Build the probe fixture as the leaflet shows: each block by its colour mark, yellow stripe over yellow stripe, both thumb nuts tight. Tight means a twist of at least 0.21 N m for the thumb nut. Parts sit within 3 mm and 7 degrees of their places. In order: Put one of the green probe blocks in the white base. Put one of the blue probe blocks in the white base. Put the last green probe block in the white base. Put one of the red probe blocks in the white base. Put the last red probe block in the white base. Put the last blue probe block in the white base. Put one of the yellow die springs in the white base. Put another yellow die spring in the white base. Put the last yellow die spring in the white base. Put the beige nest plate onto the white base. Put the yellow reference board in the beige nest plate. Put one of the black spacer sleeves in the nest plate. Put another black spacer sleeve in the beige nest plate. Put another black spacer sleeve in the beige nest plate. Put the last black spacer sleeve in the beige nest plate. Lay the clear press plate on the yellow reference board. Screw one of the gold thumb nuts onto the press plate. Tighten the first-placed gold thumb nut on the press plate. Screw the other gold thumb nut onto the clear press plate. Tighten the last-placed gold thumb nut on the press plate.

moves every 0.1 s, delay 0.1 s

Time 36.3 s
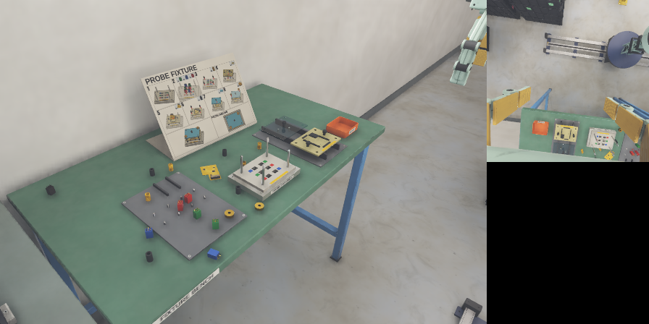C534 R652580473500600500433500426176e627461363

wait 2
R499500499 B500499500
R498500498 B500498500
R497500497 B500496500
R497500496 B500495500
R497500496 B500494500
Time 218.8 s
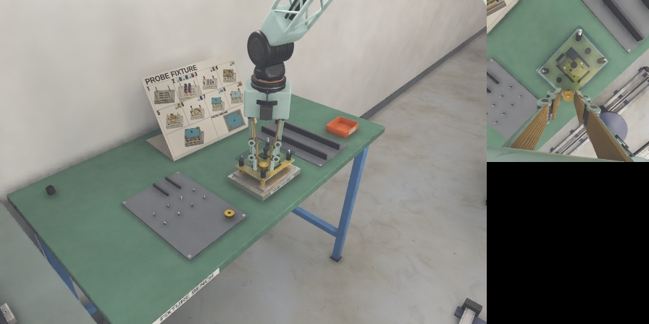C534 R521645464500600500600500496035e572476399

hold
hold
hold
hold
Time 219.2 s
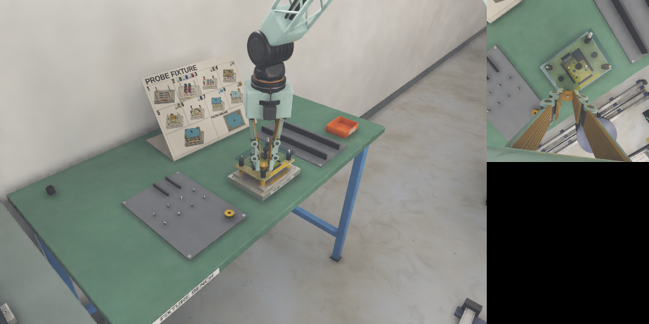C534 R521645464500600500600500508025e572476399

R499500500500501500500
R499500500500514500500
R499500500500531500500
R499500500500539500500
R499500500500541500500
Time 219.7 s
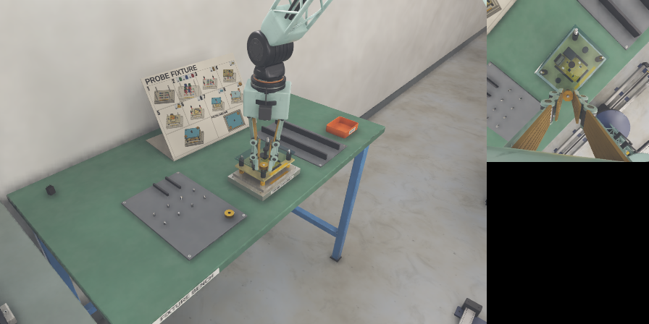C534 R521645464500600500598500479025e572476399

R499500500500541500500
R499500500500541500500
R500500500500541500500
R500500500500541500500
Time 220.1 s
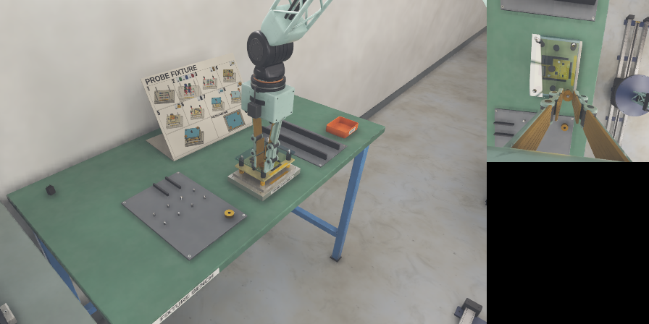C534 R521646464500600500567500426025e572476399

R500500500500541500500
R500500500500540500500
R500500500500540500500
R500500500500540500500
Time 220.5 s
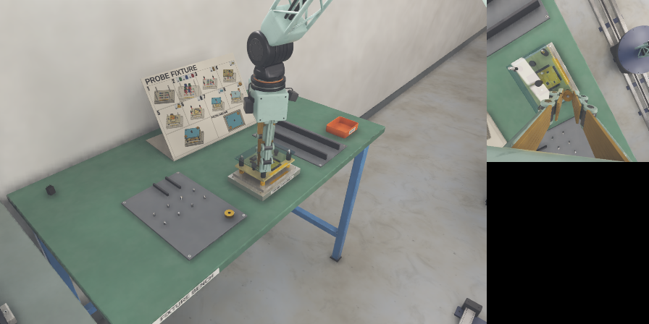C534 R521646464500600500512500401025e572476399

R500500499500540500500
R500500499500540500500
R500500499500540500500
R500500499500540500500
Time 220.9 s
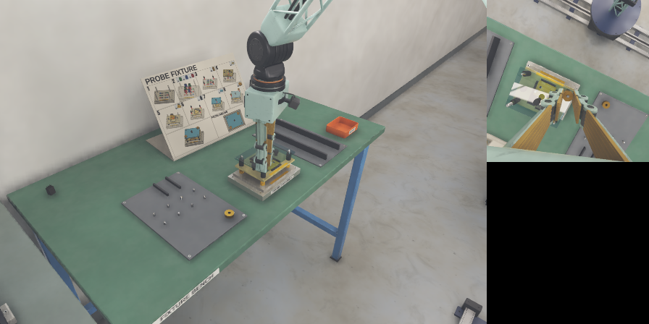C534 R521646465500600500459500409025e572476399

R500500499500541500500
R500500499500540500500
R500500499500540500500
R500500499500540500500
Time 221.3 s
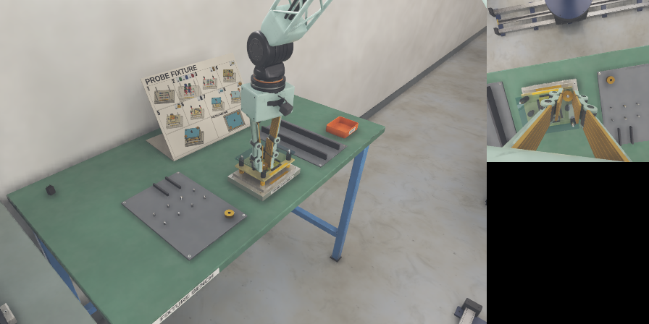C534 R521646465500600500410500456025e572476399

R500500499500540500500
R499500499500540500500
R499500499500540500500
R499500499500540500500
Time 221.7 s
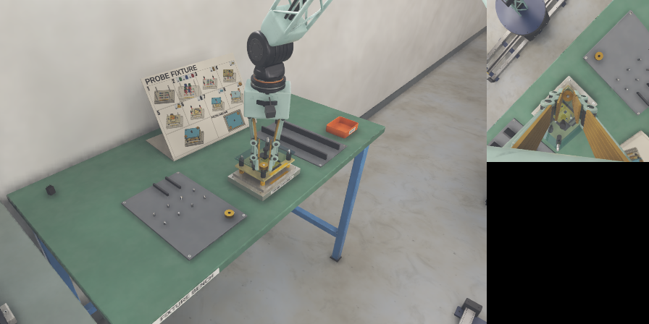C534 R521646465500600500401500516025e572476399

R499500499500540500500
R499500499500540500500
R499500499500540501500
R499500499500540501500
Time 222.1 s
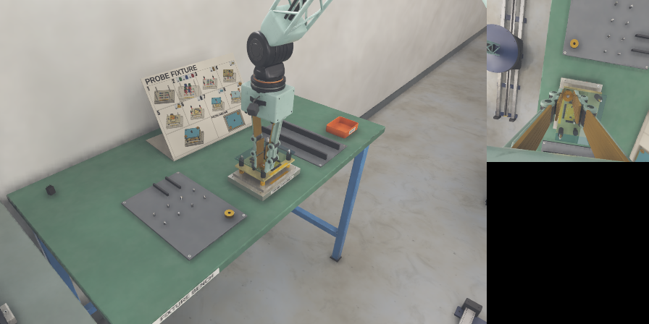C534 R521646465500600500428500570025e571476399

R499500499500540501500
R499500499500540500500
R499500499500540500500
R498500499500540501500
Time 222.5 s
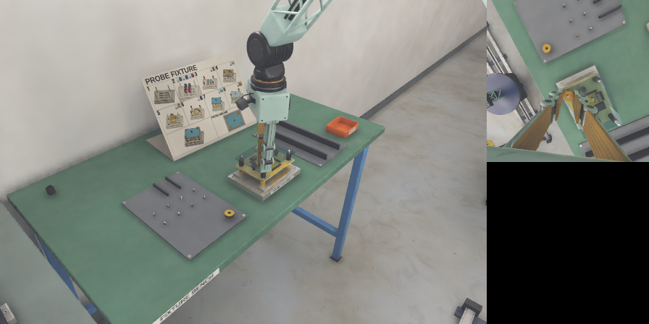C534 R521646464501600500482500598025e571476399

R499500499500540501500
R499500500500540501500
R499500500500538501500
R498500500500531501500
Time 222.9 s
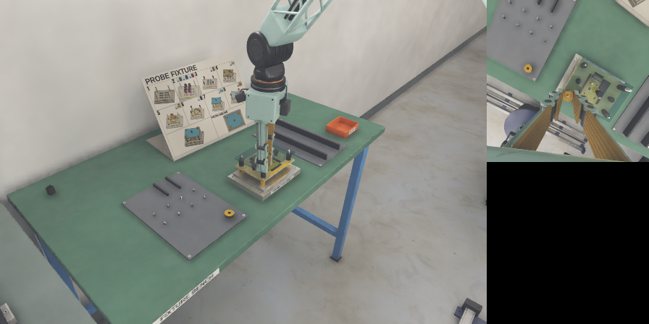C534 R521646464500600500542500591025e571476399

R498500500500521501500
R499500500500511501500
hold
hold
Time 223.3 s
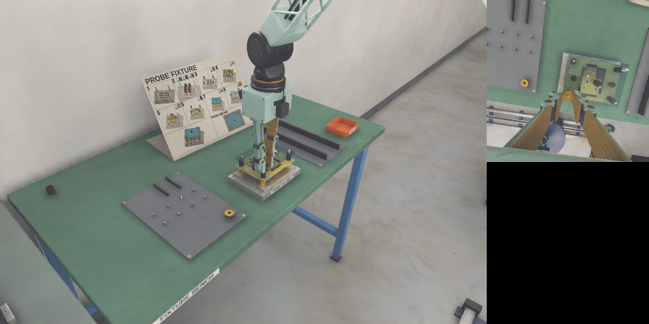C534 R521646464500600500565500576025e571476399

R499500500500500500515
R499500500500500500510
hold
hold
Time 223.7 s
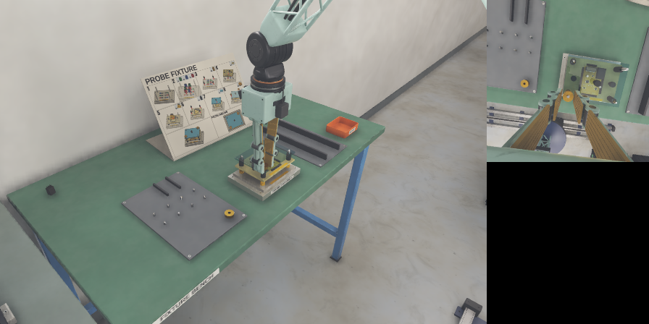C534 R521646464500600500565500576038e571476399

R499500500500496501500
R500500500500482500500
R500500500500468500500
R500500500500461500500
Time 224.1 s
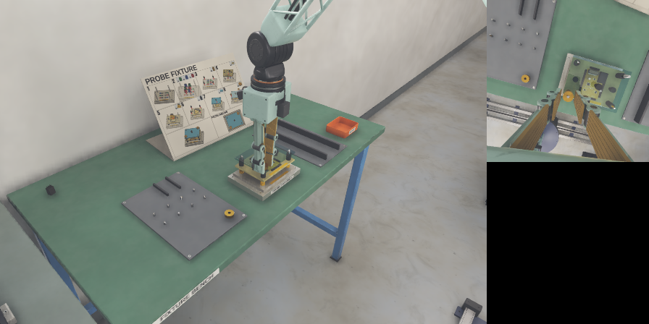C534 R521646464500600500550500586035e571476399

R500500500500459500500
R500500500500460500500
R500500500500460500500
R500500500500460500500
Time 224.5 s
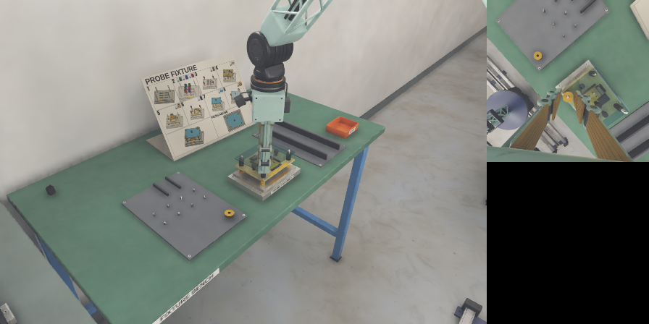C534 R521646464500600500491500600035e572476399

R500500500500460500500
R500500500500460500500
R500500500500460500500
R500500500500460500500
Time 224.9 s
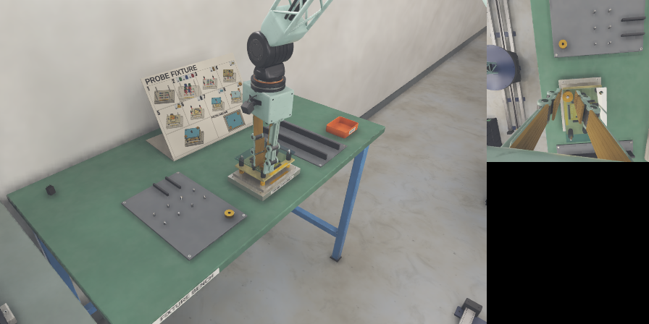C534 R521646464500600500435500576035e572476399

R500500500500460500500
R500500500500460500500
R500500500500460500500
R500500500500460500500
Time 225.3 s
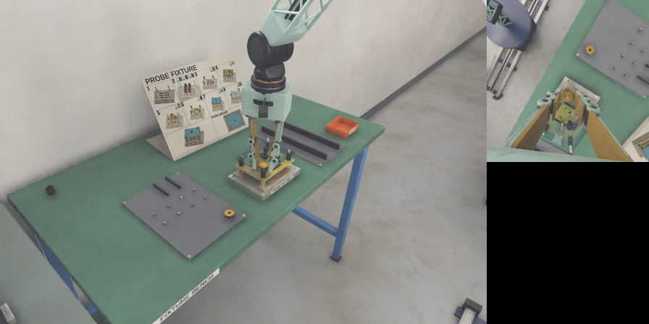C534 R521646464500600500405500532035e572476399

R500500500500460500500
R500499500500460500500
R500500500500460500500
R500500500501460500500
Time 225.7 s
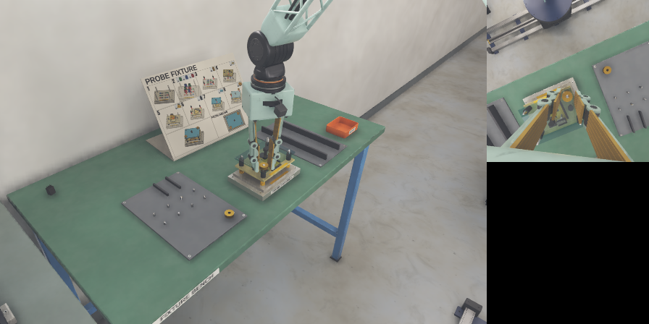C534 R521646464500600500407500464035e572476399

R500500500501460500500
R500499500500460500500
R500500500500460499500
R500501500500460499500
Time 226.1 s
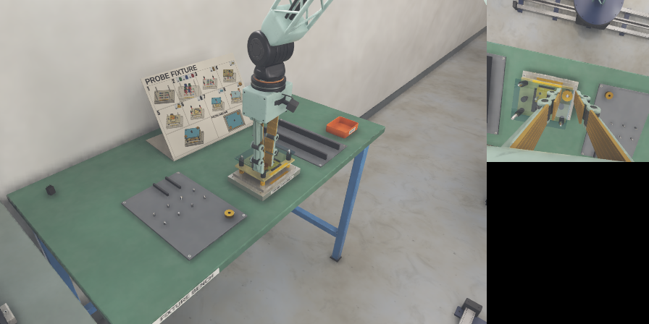C534 R521645464500600500445500417035e572476399

R500500500500460500500
R500500500500460500500
R500500500500460500500
R500500500500460500500
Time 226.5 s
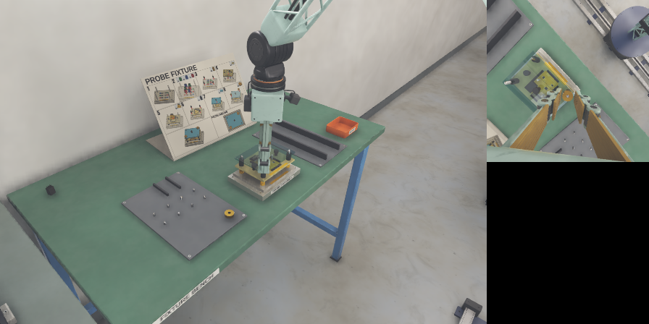C534 R521646464500600500503500400035e572476399

R500500500500460500500
R500499500500460500500
R500500500500460500500
R500500500500460500500
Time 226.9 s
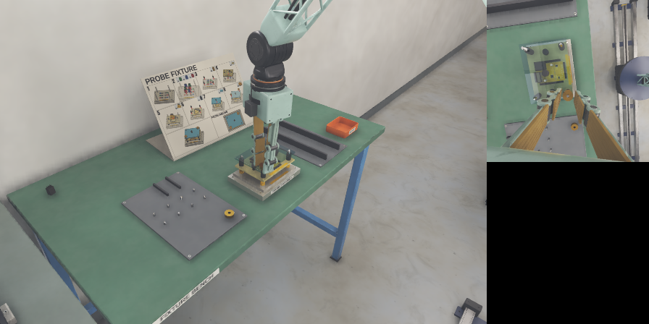C534 R521645464500600500560500420035e572476399

R500500500500460500500
R500500500500460500500
R500500500500460500500
R500500500500463500500
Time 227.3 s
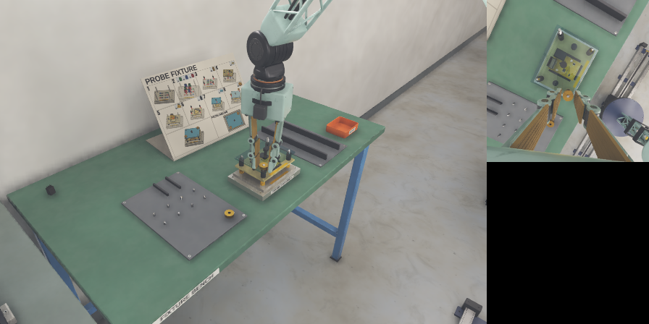C534 R521645464500600500595500470035e572476399

R500500500500471500500
R500500500500481500475
R500500500500491500500
hold
